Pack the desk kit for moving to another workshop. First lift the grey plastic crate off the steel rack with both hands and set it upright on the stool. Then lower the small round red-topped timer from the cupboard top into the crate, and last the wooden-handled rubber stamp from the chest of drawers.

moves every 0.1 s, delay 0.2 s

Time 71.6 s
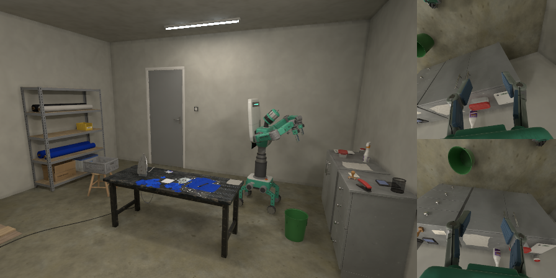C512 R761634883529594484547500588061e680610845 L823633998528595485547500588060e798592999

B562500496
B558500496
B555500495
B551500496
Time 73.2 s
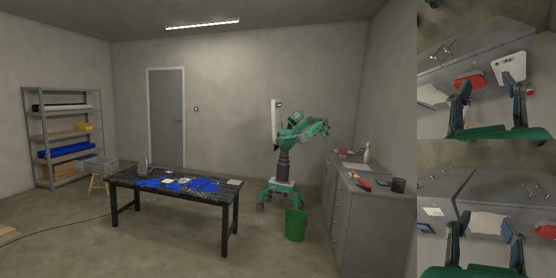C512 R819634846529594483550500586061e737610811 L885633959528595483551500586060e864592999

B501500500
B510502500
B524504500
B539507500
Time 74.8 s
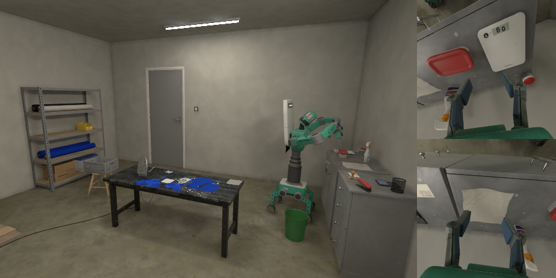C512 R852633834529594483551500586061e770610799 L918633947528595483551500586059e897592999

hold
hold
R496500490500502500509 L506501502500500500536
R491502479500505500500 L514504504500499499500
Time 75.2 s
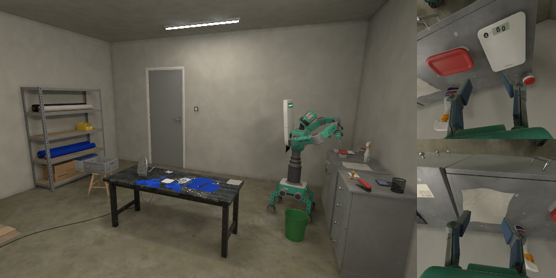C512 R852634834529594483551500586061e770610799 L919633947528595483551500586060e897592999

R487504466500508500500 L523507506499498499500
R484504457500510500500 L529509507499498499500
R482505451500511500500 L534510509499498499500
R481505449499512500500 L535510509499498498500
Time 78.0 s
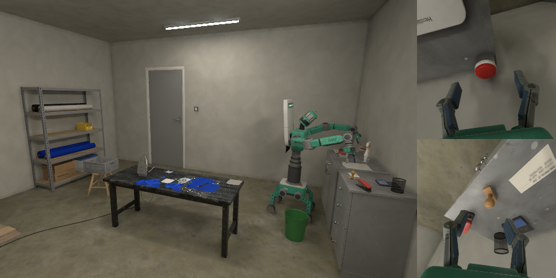C512 R815648727506594466598500519070e747623795 L992658964539591485537500593095e908610999

R501497503 L499499502
hold
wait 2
R501508499 L503509498
R503520496 L508521495
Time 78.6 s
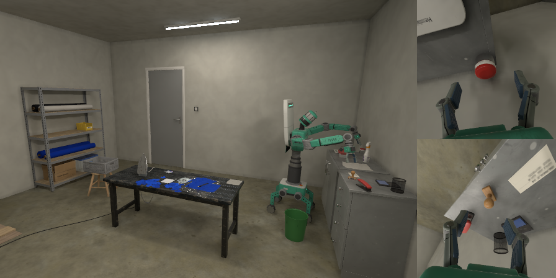C512 R816648728506594466598500519070e747622795 L992658964539591485537500593095e908610999

R504531493 L512532492
R504535491 L514535492
R502534491 L513533494
R502530491 L512530495499500499500
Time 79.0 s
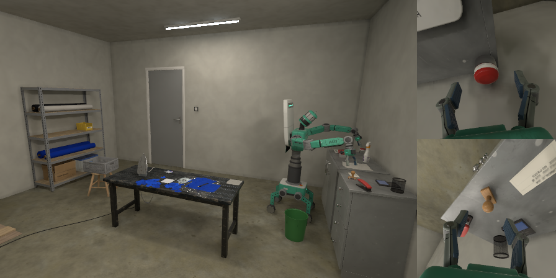C512 R817656726506594467598500519070e748625794 L995666962539591485537500593095e910614999

R501525492 L511524497
R501519494 L509519498
R500509497 L504510499
R500501500
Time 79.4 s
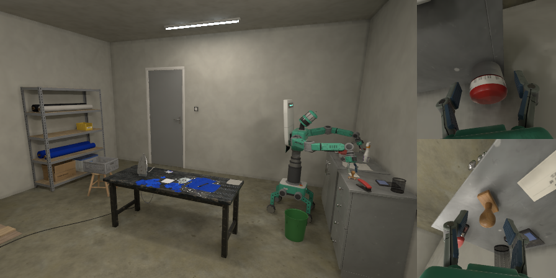C512 R818670721506594467598500519070e750629794 L999679959539591484537500593096e912621999

L499498502
hold
R499498502500500500460 L499499501500500500460
R499498502500500500460 L499499501500500500460
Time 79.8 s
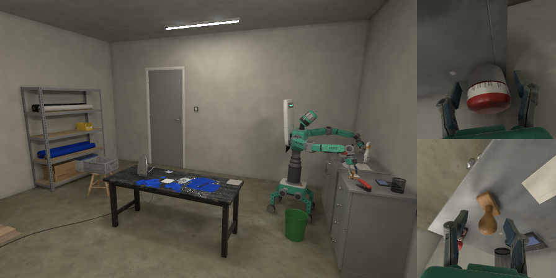C512 R818673720507594467598500519070e750630794 L999682959540590484537500593095e913623999

R499498501500500500460 L499498501500500500460
R500497501
L499499501500500500460
R500498502499500500460 L499499501500500500460
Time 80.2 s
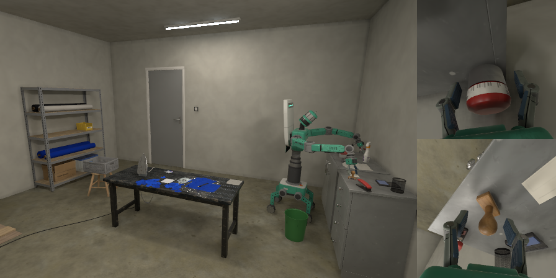C512 R818673720506594467598500519069e750630794 L999682959540591484537500593092e913623999

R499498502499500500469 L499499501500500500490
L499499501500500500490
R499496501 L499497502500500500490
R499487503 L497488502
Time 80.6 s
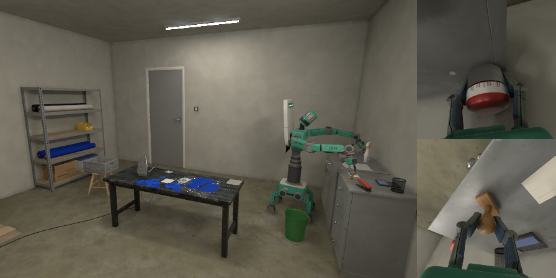C512 R818673720506594466598500519024e750630794 L999682958540591485537500593060e913623999

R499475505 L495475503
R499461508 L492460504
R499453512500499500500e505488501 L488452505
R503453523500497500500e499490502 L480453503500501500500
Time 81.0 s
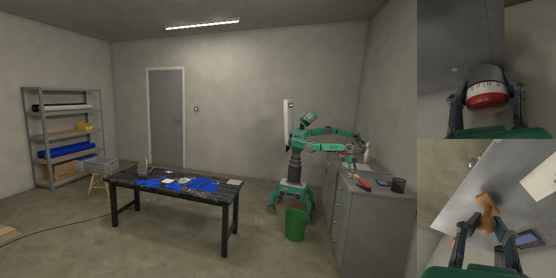C512 R818669721506594466598500519024e749628794 L999678959540591485537500593061e912620999

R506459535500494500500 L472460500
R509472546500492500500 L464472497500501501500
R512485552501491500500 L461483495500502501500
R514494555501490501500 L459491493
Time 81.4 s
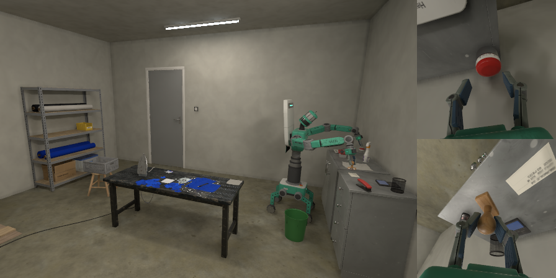C512 R820649732509594466597500525026e745623795 L992657959540590484538500593062e908609999

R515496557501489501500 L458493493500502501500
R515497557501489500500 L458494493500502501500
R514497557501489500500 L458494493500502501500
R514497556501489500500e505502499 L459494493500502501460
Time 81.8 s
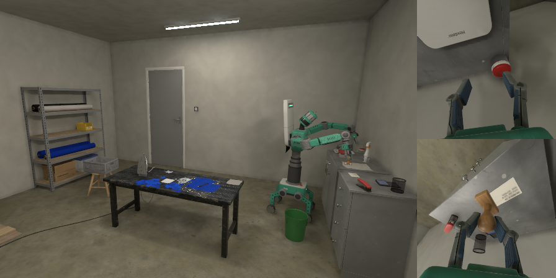C512 R825647752513594467593501537028e741623795 L977654956540590483540500592062e906606999

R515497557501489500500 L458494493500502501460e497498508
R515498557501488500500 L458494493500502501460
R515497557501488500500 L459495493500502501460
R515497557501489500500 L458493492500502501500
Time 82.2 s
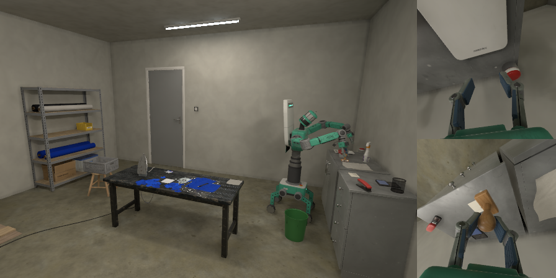C512 R831646775518594470586500551026e741623795 L959651952539590482542500591051e903604999

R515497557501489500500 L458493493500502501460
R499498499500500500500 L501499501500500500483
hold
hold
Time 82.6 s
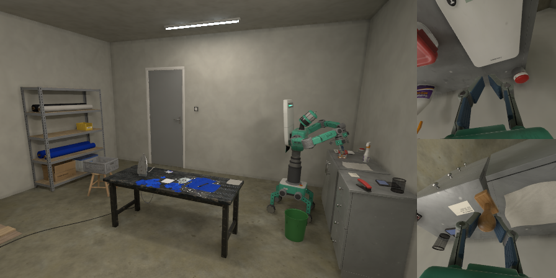C512 R837645798523594473577500564026e746621795 L942649949538590481545500589011e901601999

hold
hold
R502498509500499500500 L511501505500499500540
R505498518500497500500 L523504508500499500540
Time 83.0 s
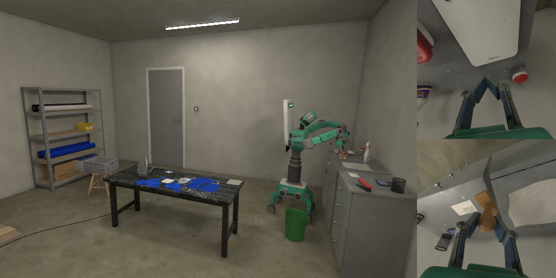C512 R835645792521594472579500561026e744621795 L947649950539590481544500590000e902602999

R507497528500495500500 L536508513499498500540
R509497534500494500500e516497500 L545510516499498500540
R511497540500493500500e519497500 L551510517500497500540
R511497542500492500500e521495501 L552511517500497500540
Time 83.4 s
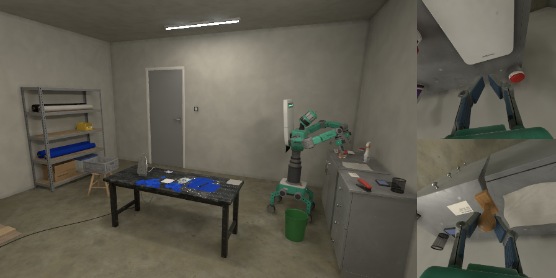C512 R837645798522594473577500564026e746620795 L955651952539590482543500590023e902604999

R511497543501491500500e521495501 L551513516500497499539
R511496545501491500500 L549515515500498499500
R512497544500491500500 L544519511500498499500
R511498544500492501500 L538523507
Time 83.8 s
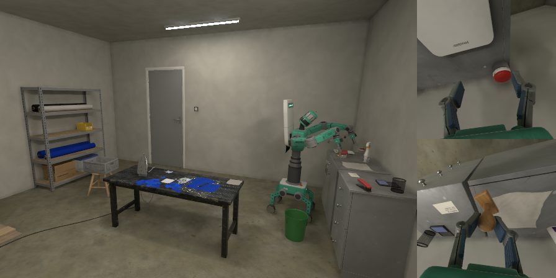C512 R841644815525594475569500572026e754618795 L977657959538591483539500592094e906608999

R510497543501492501500 L530526502500499499500
R510497541501492500500 L523528498
R509497537501492499500e526496506 L517530496
R508498533501494500500e525497506 L513529494
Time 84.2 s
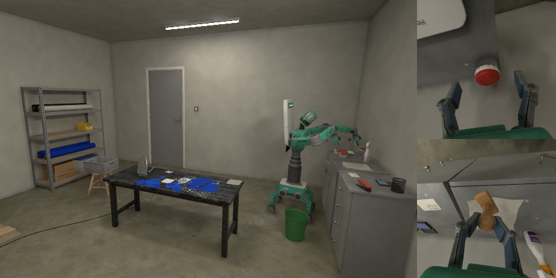C512 R846644834527594479560501580026e765614798 L994667963539591484537500593095e910614999

R506498525501495500500e520497506 L510525494
R504498518500496500500e515497505 L507519496
R501498509 L503509498
L500501499
